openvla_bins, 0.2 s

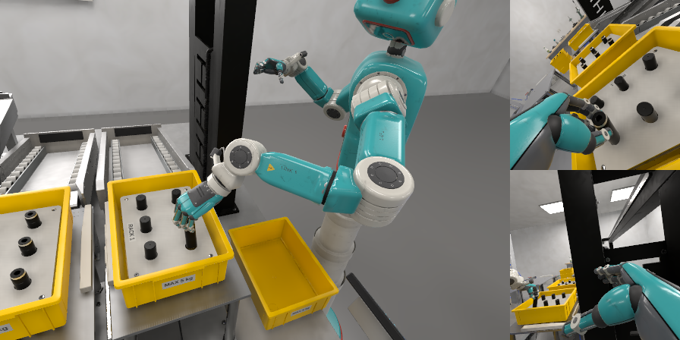R 44 -273 849, -17 75 -64, -87 -42 -26, 63, tips 10 -8 81, 14 69 82, 3 70 83, -8 70 80, -19 69 68. L -120 88 538, -25 69 67, 83 -20 52, 14, tips 10 -18 82, 14 -42 83, 3 -42 83, -8 -35 81, -18 -37 72. Camera 700, 12 -82 -56

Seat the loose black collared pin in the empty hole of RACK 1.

128 128 128 128 128 128 255 128 128 128 128 128 128 128 128 128 128 128 128 128 128 128 129 130 127 138 126 136 0 128 128 128 128 128 128 128 128 128 128 128 128 128 128 128
